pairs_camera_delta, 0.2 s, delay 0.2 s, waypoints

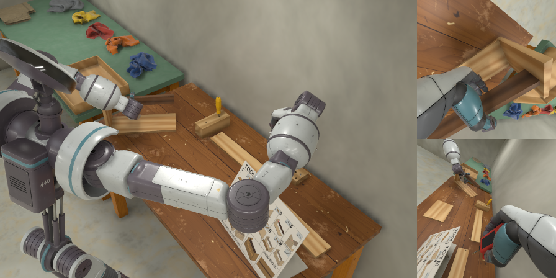R 277 -4 1616, 2 76 65, -36 -60 71, 34, tips 6 30 151, 30 80 153, 7 89 154. L -402 -200 2253, -9 -66 75, -1 -75 -66, 71, tips 21 -12 153, 30 -104 155, 6 -104 154. Base. Camera 1500, -1 -75 -66

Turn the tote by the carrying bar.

R: position x=+0 y=-1 z=+0 rotation rx=+0.0 ry=+0.1 rz=-0.1 grip=-14 thumb thumb_x=+12 thumb_y=+45 thumb_z=-16 index index_x=-1 index_y=-26 index_z=-11 middle middle_x=+0 middle_y=-21 middle_z=-8 | L: position x=-1 y=+1 z=-1 rotation rx=-0.4 ry=+0.3 rz=-0.7 grip=-15 thumb thumb_x=+0 thumb_y=-8 thumb_z=+0 index index_x=+0 index_y=+8 index_z=+0 middle middle_x=+0 middle_y=+9 middle_z=+0 | base forward=+0 left=+0 turn_left=+0.0
